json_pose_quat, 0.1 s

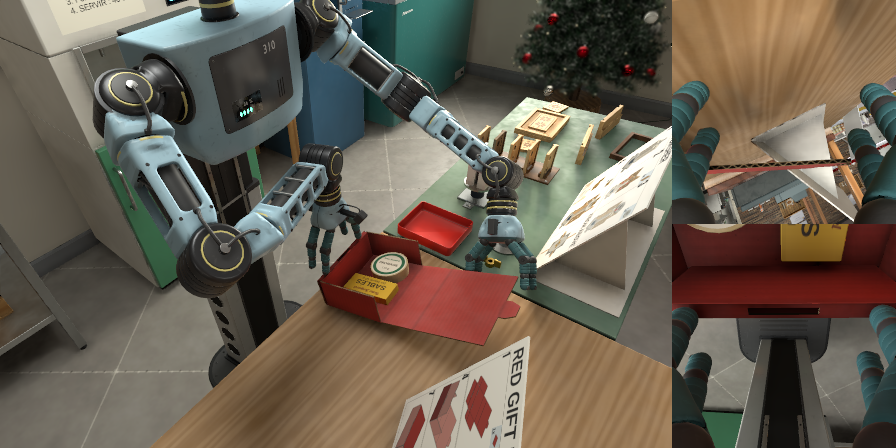R 271 0 900, 8 0 -100, 1 -100 0, 112, tips 18 -64 130, 19 64 131, -19 63 131, -19 -63 131. L 605 105 887, 32 -64 -70, 91 1 41, 98, tips 18 58 131, 19 -57 131, -19 -57 131, -19 57 131. Base. Camera 718 -563 1578, -47 60 -65, 82 57 -6
{"right": {"position": [0.271, 0.000, 0.900], "rotation": [0.001, 0.999, 0.006, 0.041], "gripper": 0.112, "thumb": [0.018, -0.064, 0.130], "index": [0.019, 0.064, 0.131], "middle": [-0.019, 0.063, 0.131], "ring": [-0.019, -0.063, 0.131]}, "left": {"position": [0.605, 0.105, 0.887], "rotation": [0.378, 0.696, 0.603, -0.095], "gripper": 0.098, "thumb": [0.018, 0.058, 0.131], "index": [0.019, -0.057, 0.131], "middle": [-0.019, -0.057, 0.131], "ring": [-0.019, 0.057, 0.131]}, "base": [0.000, 0.000, 0.000]}

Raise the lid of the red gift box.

{"right": {"position": [0.287, 0.000, 0.900], "rotation": [0.000, 0.998, 0.006, -0.064], "gripper": 0.097, "thumb": [0.019, -0.061, 0.132], "index": [0.019, 0.056, 0.133], "middle": [-0.019, 0.063, 0.132]}, "left": {"position": [0.594, 0.105, 0.881], "rotation": [0.335, 0.689, 0.627, -0.140]}}
